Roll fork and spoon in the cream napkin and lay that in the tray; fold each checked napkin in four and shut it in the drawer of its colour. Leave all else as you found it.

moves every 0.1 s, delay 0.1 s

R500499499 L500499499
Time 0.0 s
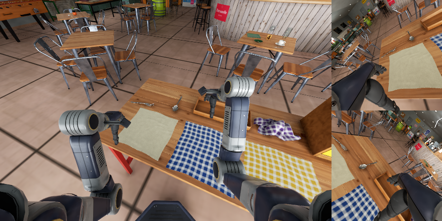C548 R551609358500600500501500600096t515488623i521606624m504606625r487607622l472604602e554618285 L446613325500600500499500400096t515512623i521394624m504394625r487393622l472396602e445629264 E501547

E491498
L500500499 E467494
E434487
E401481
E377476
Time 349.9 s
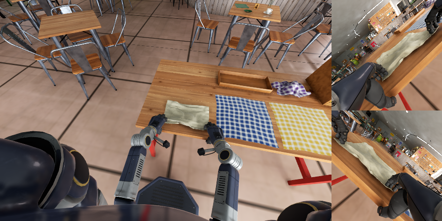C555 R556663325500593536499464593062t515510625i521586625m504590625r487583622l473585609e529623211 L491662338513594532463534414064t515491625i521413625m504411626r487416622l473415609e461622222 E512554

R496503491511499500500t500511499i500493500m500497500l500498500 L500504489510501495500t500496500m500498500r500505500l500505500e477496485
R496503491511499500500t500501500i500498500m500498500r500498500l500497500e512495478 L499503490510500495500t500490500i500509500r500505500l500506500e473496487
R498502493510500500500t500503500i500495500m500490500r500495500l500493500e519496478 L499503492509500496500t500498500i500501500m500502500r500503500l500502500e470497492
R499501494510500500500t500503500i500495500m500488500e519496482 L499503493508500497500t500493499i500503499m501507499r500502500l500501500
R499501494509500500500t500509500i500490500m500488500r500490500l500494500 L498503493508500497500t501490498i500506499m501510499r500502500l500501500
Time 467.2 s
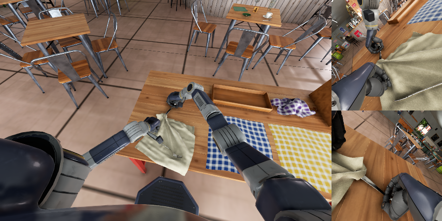C555 R508663377500600500416500554000t519537607i520552607m506543569r490542561l478540556e552600293 L482660329502600504455505411000t514437612i521454619m505457617r487433622l473434609e405616258 E512554

R504499503
R503499502 Lr500500501
Li501479507r500501501
Li501481506r500502501
hold
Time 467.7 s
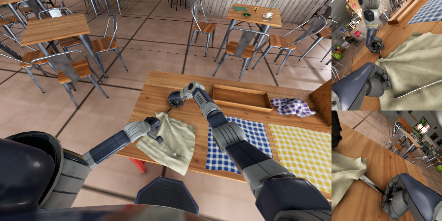C555 R509663378500600500416500554000t519537607i520552607m506543569r490542561l478540556e552599293 L482660329502600504455505411000t514437612i521454620m505457617r487432622l473434609e405616258 E512554

Lr501502500
Lr501503500
Lr501503499
Lr500504499
hold
Lr500505499
hold
Lr500505499
Lr500506499
hold
hold
Lr501507499
hold
hold
hold
Lr500506499
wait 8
Lr501506498
hold
hold
hold
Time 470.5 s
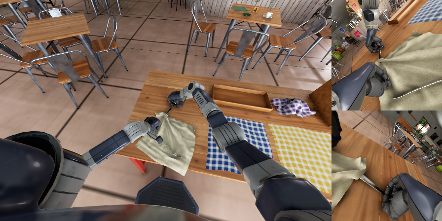C555 R509663378500600500416500554000t519537607i520552607m506543569r490542561l478540556e552599293 L482660329502600504455504411000t514437612i521454620m505457617r488436621l473434609e405616258 E512554

Li501478507
Li501475507
Li501471507r500504500
Li500467507
Li500464507
Li499461506
Li499458506
Li498455505r500503499
Li497455505
Li497454505
Li496454505
Li495453505
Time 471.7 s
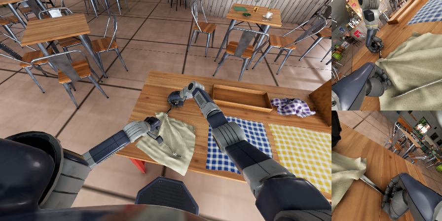C555 R509663378500600500416500554000t519537607i520552607m506543569r490542561l478540556e552599293 L482660329502600504455504411000t514437612i521451621m505457617r487436622l473434609e405616258 E512554

Rt499505497i500498499
Li495452504r500502499
Lr500499500
Li494452504r500497501
hold
hold
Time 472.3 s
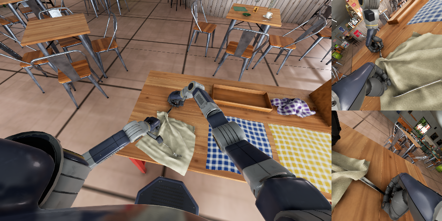C555 R510663378500600500416500554000t518537607i519552608m506543569r490542561l478540556e552599293 L482660329503600503455504411000t513437612i520451621m505457616r487436621l473434609e405616258 E512554

Lm499481508
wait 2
Lm499485508
hold
L499503499t501532513i494454505m499483508r500502500l500502500
L498500500500501501500t500535512i493449502m499481508r500496500l500496500
L496495502501501500500t501532512i494455504m499484508r500502500l500502500e501500497
L495489503501502500500t500534512i493450501m498475509r500493500l500493500e499499497
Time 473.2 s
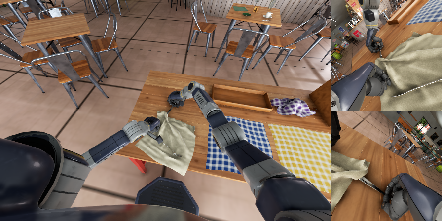C555 R510663378500600500416500554000t518537607i519552607m506543569r490542561l478540556e552599293 L481659329502600503455504411000t513436612i520450622m505456616r487435622l473433610e405616257 E512554

L496484503501503499500t501532512i499475505m499486507r500503500l500503500
L495484503502503499500t500534512i500478503m499475509r500494500l500494500
L495484504502503500500t500533513i501487504m499484509r500505500l500504500
L496486504501503500500t500535513i500480504m499480509r500495500l500495499
L497489504500504500500t500534513i500485505m499485509r500504500l500504499
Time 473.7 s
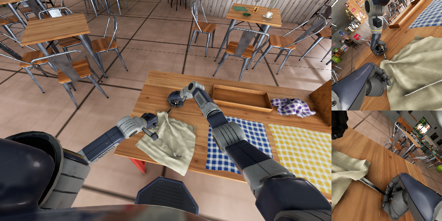C555 R510663378500600500416500554000t518537607i519552607m506543569r490542561l478540556e552599293 L479652332503600506450507414000t514436611i521452620m505456615r487434622l472431610e402614259 E512554

L498492504500504500500t500538513i500480505m499478509r500494500l500494500
L499494504500504500500t500533513i501485506m499485509r500504500l500504500
L500495503500504499500t500535512i500477505m498474509r500495499l500495500
L500495503501504500500t501533513i500485505m498482509r500505499l500505500
L499496503501504500500t500535513i500480505m499479509r500495500l500495500
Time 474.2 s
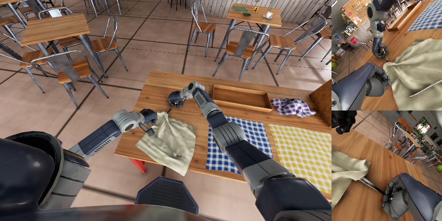C555 R510663378500600500416500554000t518537607i519552607m506543569r490542561l478540556e552599293 L478648334504600505444507418000t514437611i521452620m505455616r487432622l472430609e399611262 E512554

L499497502500503500500t499542513i501474506m498471510r500488500l500488500
L500498501t498553513i500463506m499458509r500482501l499479500
Lt499551513i501465506m497459509r500486500l500483499
Lt501545511i500466504m500471504r500489500
Lt502521500i499488499m501490500
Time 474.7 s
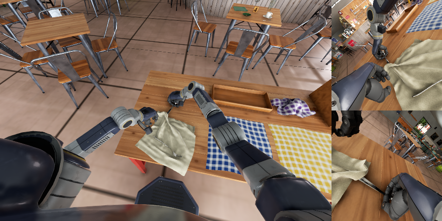C555 R510663378500600500416500554000t518537607i519552607m506543569r490542561l478540556e552599293 L477647335504600506441507420048t513481625i522420626m502417625r487415622l471410609e398610264 E512554

hold
hold
Li500499500
L502500500500502500500t501500500
L505500501500506500500
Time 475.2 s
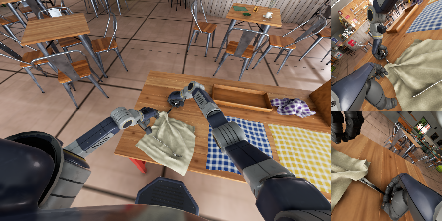C555 R510663378500600500416500554000t518537607i519552607m506543569r490542561l478540556e552599293 L478647335504600506441507420070t515496624i521411625m504411625r487410622l472410609e398609264 E512554

L509500503500509500500m500501500e501498513
L511500504500511501500
L509500503500510501500e502498514
L505500501e507506502
Le512513492
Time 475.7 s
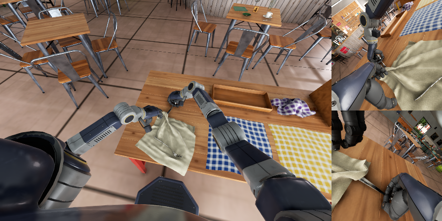C555 R510663378500600500416500554000t518537607i519552607m506543569r490542561l478540556e552599293 L481647337504600504428506430069t515495624i521411625m504412625r487410622l472410609e399609270 E512554

L501499499500501500500t500499500i500501500r500501500e512513492
L504499500500504500500e504502505
L508499503501508500500e513508505
L508500503501509501500e538529489
L506501499500506500500e537527485
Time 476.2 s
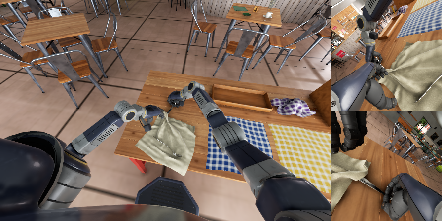C555 R510663378500600500416500554000t518537606i519552607m506543569r490542561l478540556e553599293 L484647339505600505423506437068t515495624i521412625m504412625r487411622l472410609e409617267 E512554

Le516510493
L500500499
hold
hold
hold
